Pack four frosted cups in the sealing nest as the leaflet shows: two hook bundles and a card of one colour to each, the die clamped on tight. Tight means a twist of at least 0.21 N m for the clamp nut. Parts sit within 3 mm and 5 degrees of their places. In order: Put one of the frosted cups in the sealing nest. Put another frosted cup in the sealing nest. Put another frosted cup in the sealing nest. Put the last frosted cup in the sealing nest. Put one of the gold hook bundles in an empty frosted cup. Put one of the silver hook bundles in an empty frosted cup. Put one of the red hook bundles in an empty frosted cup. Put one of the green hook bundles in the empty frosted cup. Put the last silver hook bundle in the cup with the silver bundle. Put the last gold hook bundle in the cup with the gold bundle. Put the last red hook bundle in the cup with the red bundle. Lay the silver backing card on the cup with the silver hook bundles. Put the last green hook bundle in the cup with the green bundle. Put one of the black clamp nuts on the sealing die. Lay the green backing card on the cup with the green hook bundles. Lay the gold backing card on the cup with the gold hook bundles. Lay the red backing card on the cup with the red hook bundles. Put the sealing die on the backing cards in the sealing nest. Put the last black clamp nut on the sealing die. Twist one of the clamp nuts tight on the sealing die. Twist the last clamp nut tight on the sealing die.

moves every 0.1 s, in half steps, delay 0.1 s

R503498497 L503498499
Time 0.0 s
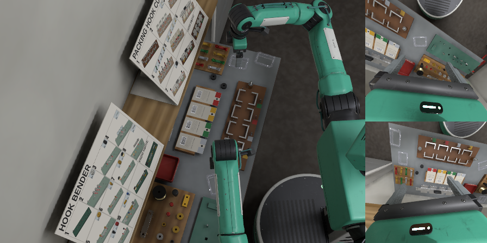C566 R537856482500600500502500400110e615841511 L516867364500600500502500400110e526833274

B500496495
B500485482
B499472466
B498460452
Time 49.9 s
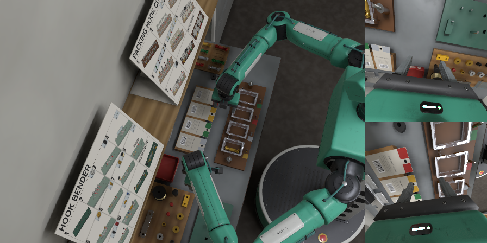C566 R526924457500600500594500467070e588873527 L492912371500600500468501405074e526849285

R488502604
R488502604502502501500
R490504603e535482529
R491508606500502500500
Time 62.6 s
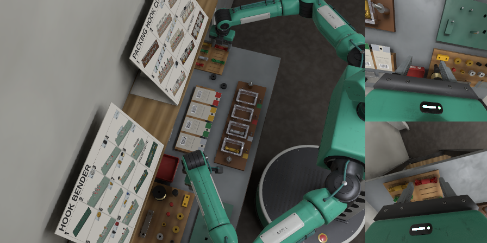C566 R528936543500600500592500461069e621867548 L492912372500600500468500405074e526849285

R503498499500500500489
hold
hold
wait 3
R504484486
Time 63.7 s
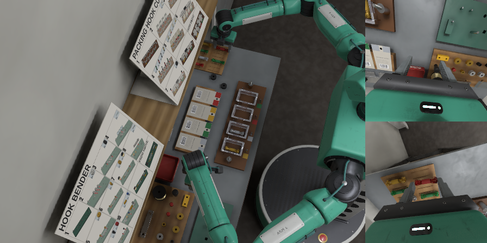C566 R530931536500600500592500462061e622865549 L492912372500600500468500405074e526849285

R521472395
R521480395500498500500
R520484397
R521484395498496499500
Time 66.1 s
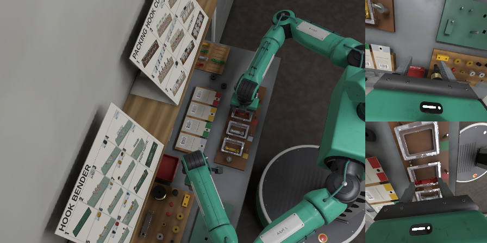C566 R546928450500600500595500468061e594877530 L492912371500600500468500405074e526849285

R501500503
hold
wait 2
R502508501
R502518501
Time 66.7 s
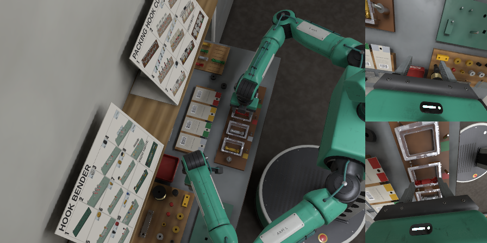C566 R546929451500600500595500468061e595877530 L492912371500600500468500405074e526849285

R502520501
R502516501
R502508501
hold
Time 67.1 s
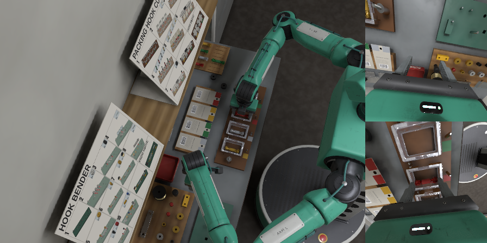C566 R546933451500600500595500468061e595879529 L492912371500600500468500405074e526849285

hold
R502498501500500500509
hold
hold
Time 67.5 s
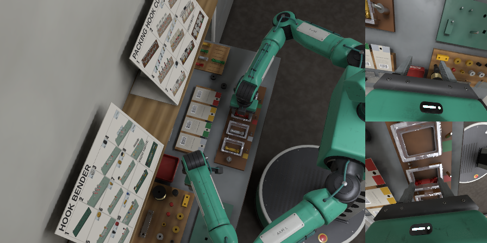C566 R546933451500600500595500468070e595879529 L492912371500600500468500405074e526849285

hold
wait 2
R500486511
R495474526
R488470551
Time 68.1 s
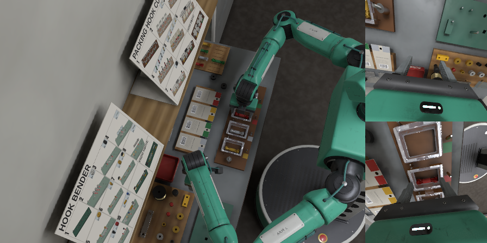C566 R545931452500600500595500468070e596879530 L492912371500600500468500405074e526849285

R482470573
R477476589e537464539
R473480593
R471484592
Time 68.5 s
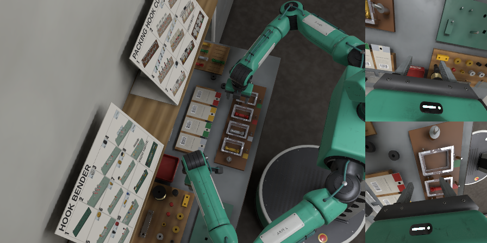C566 R541926466500600500595500468070e602872537 L492912371500600500468500405074e526849285

R471488592
R472494595
R473498598
R473502598
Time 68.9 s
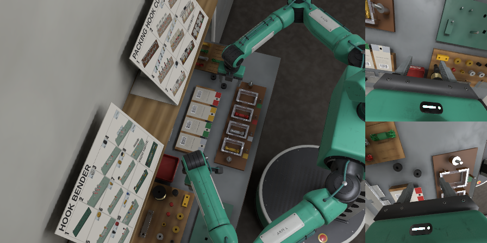C566 R534924489500600500595500468070e609868543 L492912371500600500468500405074e526849285

R474506596
R475510594502502501500
R477514590
R480520579
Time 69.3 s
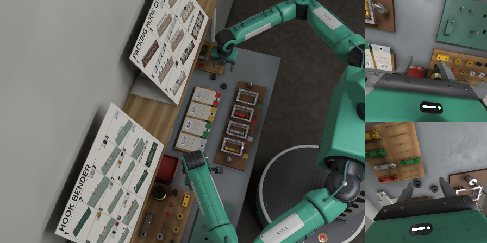C566 R528926511500600500595500467070e614866545 L492912371500600500468500405074e526849285

R482522564e496498498
R489520543
R494516524
R499510508
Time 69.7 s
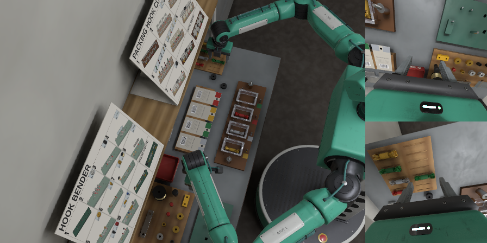C566 R524931523500600500594500467070e614866545 L492912372500600500468500405074e526848285

R502504501
R503500499
hold
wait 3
R500504500
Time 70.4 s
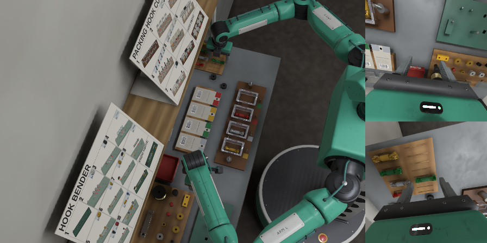C566 R524932524500600500595500467070e614866545 L492912371500600500468500405074e526849285

R498512499500498500500
R500516500
R500516500
hold
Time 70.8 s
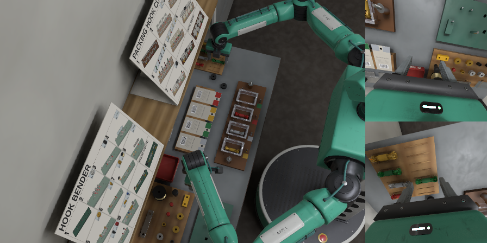C566 R523935524500600500595500468070e614867545 L492912371500600500468500405074e526849285

hold
R502498501
hold
R503498499500500500489
hold
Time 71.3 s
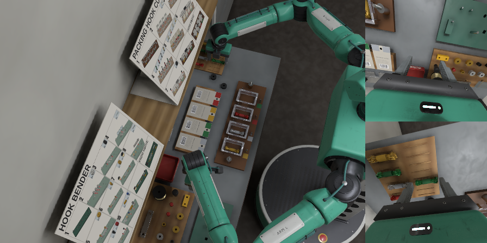C566 R523936524500600500595500468069e613868545 L492912371500600500468500405074e526849285

hold
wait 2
R502498501499500502497
hold
R501498498500500500500
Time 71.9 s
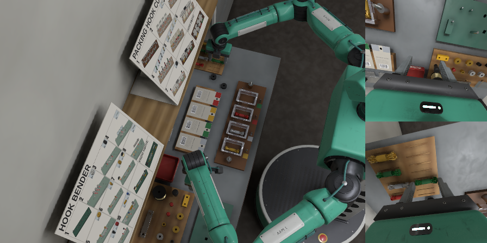C566 R523936524500600500595500468061e614868545 L492912371500600500468500405074e526849285

R501498498
R503496497
R509482489
R515468476
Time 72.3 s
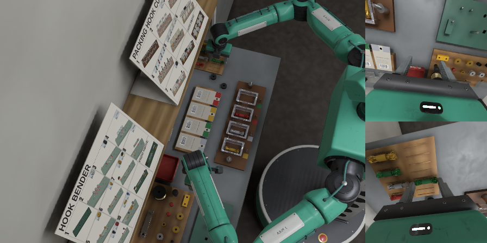C566 R524935524500600500595500468061e614868545 L492912371500600500468500405074e526849285

R529460451
R542458427
R549464412
R551470407e501494503
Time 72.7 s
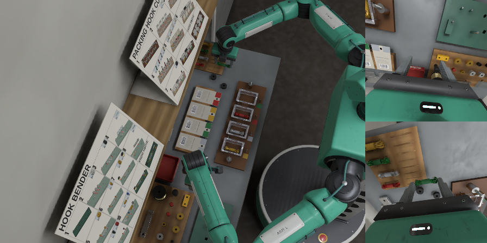C566 R530927512499600500595501468061e617866546 L492912371500600500468500405074e526849285

R552478405
R553482403
R554488401
R554496401
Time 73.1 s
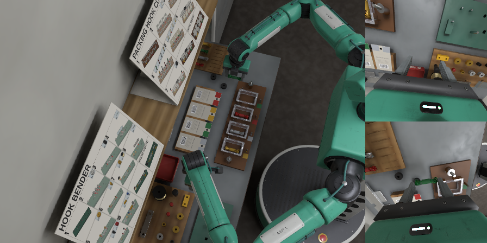C566 R542922491499600501595501468061e617866547 L492912371500600500468500405074e526849285

R548510410
R541520424
R530524448
R520522472
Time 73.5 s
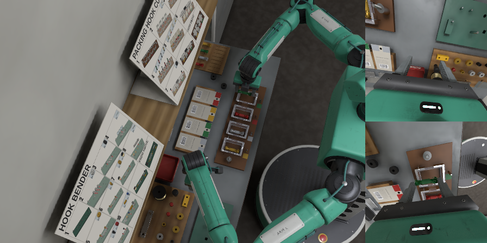C566 R551925473500600501595501468061e613870544 L492912371500600500468500405074e526849285

R508514488
R503506497
hold
hold
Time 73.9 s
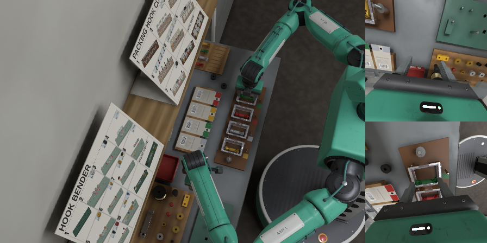C566 R553928471500600500595500468061e612873542 L492912371500600500468500405074e526849285

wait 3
R503508499
R503518497
R501520498
R500514500
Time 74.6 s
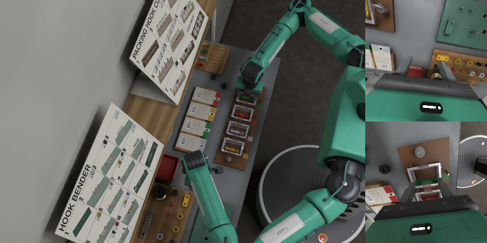C566 R553930470500600500595500468061e612874542 L492912371500600500468500405074e526849285

R502508501
hold
hold
hold
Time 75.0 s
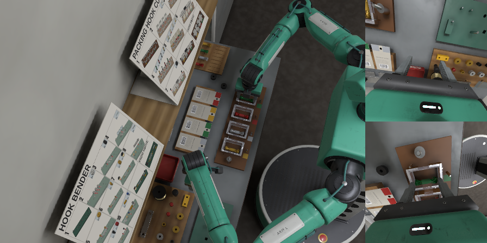C566 R553933471500600500595500468061e612875542 L492912371500600500468500405074e526849285

R503498499500500500509
hold
hold
hold
hold
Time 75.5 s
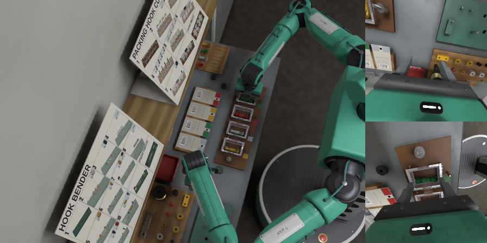C566 R553932470500600500595500468070e612875542 L492912371500600500468500405074e526849285

hold
R500496500500500500460
R500492500
R503494503
R506498507
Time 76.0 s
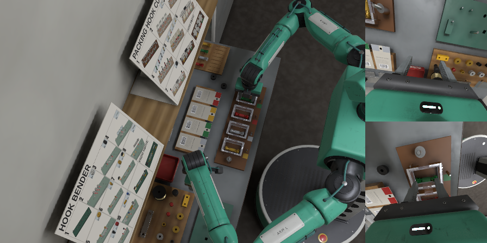C566 R553932471500600500595500468034e612874542 L492912371500600500468500405074e526849285

R505500504500502500500
hold
hold
R502504501
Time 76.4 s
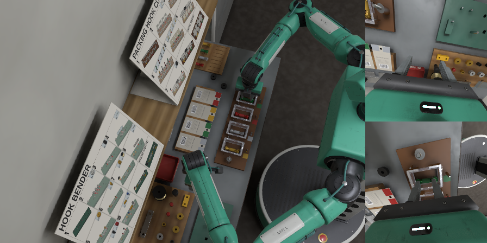C566 R553932471500600500595500467030e613874542 L492912371500600500468500405074e526849285

R502510501
R502510501
hold
R500504500
hold
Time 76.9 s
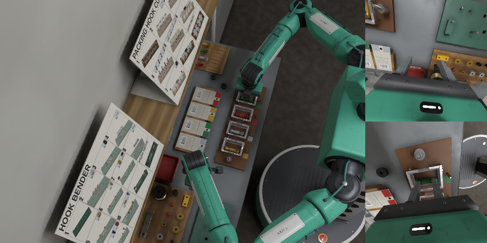C566 R553933471500600500595500467030e613875542 L492912371500600500468500405074e526849285

R501504498
R500504496500498500500
Re496496500
R500504496
hold
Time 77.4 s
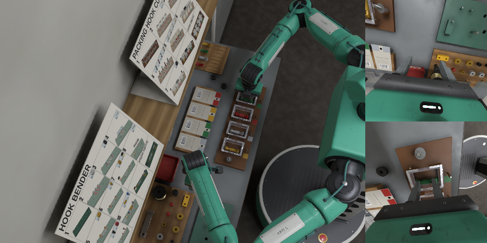C566 R553933471500600500595500468030e612874542 L492912371500600500468500405074e526849285

R502504496
R502498496
R503494497
R503494499
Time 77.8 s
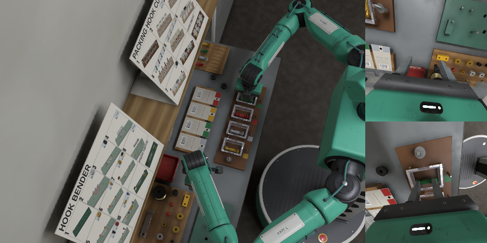C566 R553933471500600500595500468030e612874542 L492912371500600500468500405074e526849285

hold
hold
hold
R500498500500500500540
hold
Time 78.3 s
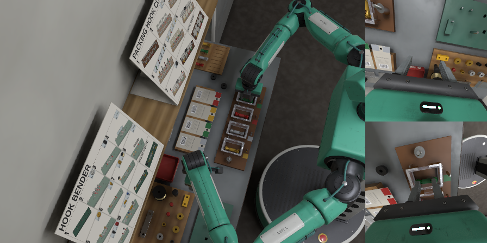C566 R553933470500600500595500468030e612874542 L492912371500600500468500405074e526849285

hold
hold
hold
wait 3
R494486513502500501500
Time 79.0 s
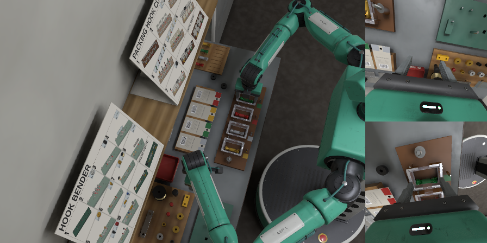C566 R553933470500600500595500468070e612874542 L492912371500600500468500405074e526849285

R485476533505500498500
R472470557512500497500
R460472578518500495500
R451478594524500491500
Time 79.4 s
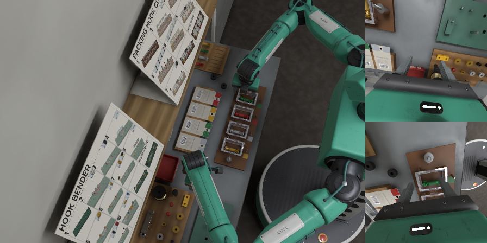C566 R549928477501600505595500468070e611871543 L492912371500600500468500405074e526849285

R447486601526500490500
R445490602531500490500
R446494600533500491500
R445496598533500491500e453480478
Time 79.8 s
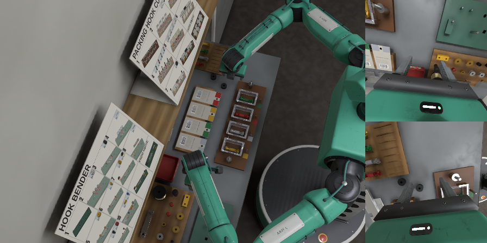C566 R539925496508598521595499468070e606865542 L492912371500600500468500405074e526849285

R445498596534502489500e452480476
R446498599534502489500e451482473
R446502600533500491500
R446506600530498492500
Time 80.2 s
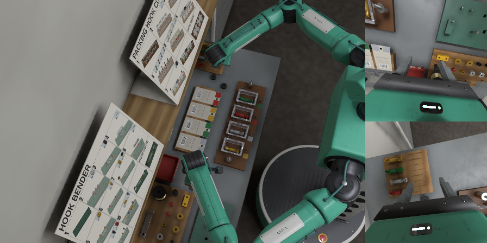C566 R525925520517587546594499467070e597861537 L492912371500600500468500405074e526849285

R445510598527498493500
R448516586525500494500
R454520572520500496500
R471520549512498497500
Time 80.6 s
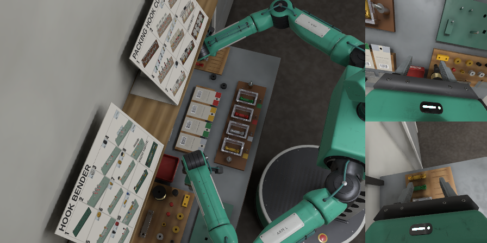C566 R512928541523575562594499466070e587861530 L492912371500600500468500405074e526849285

R488518527507498499500
R497512512504498502500
R501506503
R503502499
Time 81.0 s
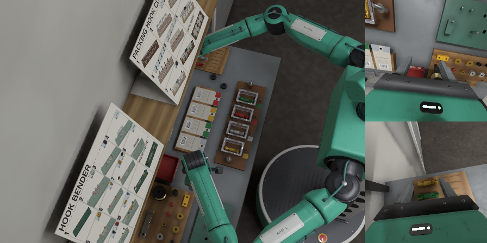C566 R508931549524571566594499467070e583863525 L492912371500600500468500405074e526849285

hold
hold
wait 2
R504506500
R506514501
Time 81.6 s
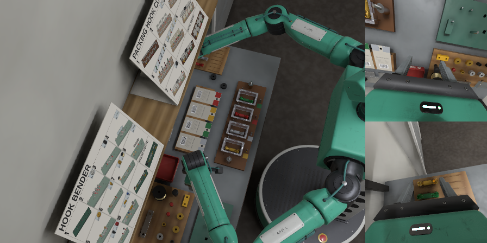C566 R508932549523571567594500467070e583863525 L492912371500600500468500405074e526849285

R506518501
R504520500
hold
R503502499
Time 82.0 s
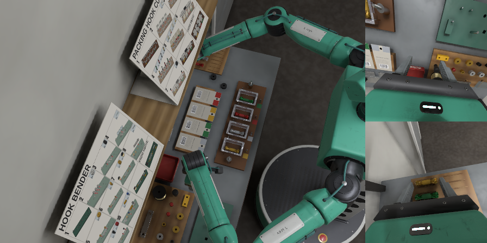C566 R509936549523571567594500467070e583866525 L492912371500600500468500405074e526849285

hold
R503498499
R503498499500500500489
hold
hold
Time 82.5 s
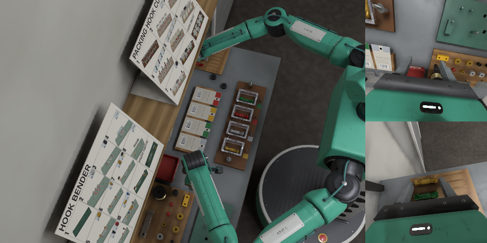C566 R509936549523571567594500467062e583866525 L492912371500600500468500405074e526849285

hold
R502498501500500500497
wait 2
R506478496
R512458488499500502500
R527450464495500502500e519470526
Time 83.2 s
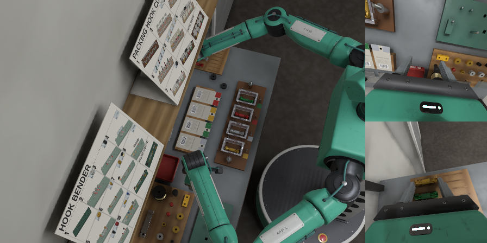C566 R509935548523571567594500467061e584865525 L492912371500600500468500405074e526849285

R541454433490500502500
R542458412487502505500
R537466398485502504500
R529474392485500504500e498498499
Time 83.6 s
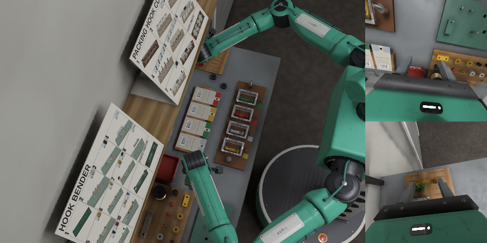C566 R516925535521575562595501467058e590860532 L492912371500600500468500405074e526849285

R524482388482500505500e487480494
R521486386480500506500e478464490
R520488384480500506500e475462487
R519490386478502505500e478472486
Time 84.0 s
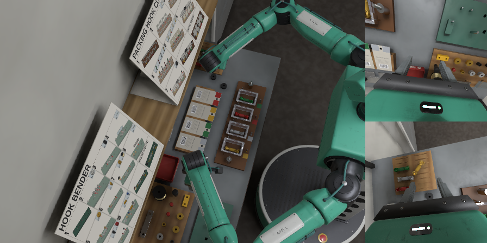C566 R522921512517583552595501468058e589855533 L492912371500600500468500405074e526849285

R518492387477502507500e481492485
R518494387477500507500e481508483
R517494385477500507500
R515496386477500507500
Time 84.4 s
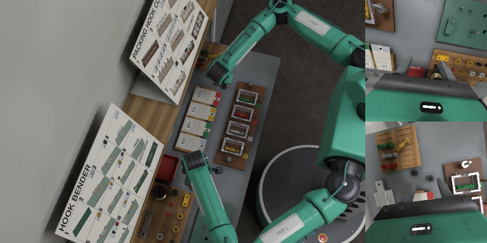C566 R526919487513591538595500468058e585852530 L492912371500600500468500405074e526849285

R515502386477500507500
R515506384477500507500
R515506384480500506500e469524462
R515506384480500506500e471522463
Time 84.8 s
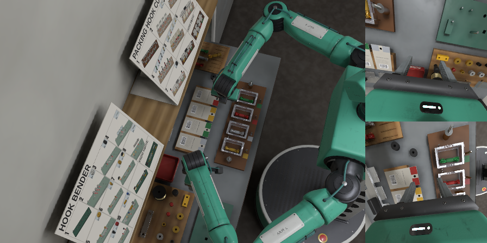C566 R529919462508597523595500468058e580858524 L492912371500600500468500405074e526849285

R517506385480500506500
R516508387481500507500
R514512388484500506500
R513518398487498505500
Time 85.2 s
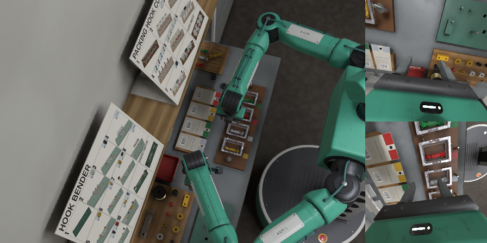C566 R532921436503600509595500468058e573863514 L492912371500600500468500405074e526849285

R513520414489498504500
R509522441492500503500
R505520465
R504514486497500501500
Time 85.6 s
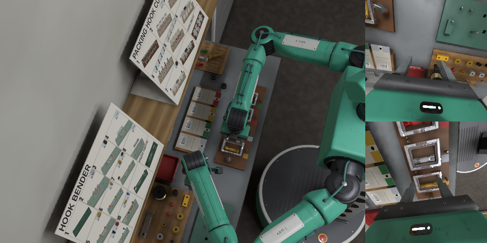C566 R534926417500600501595500468058e568870503 L492912371500600500468501405074e526849285

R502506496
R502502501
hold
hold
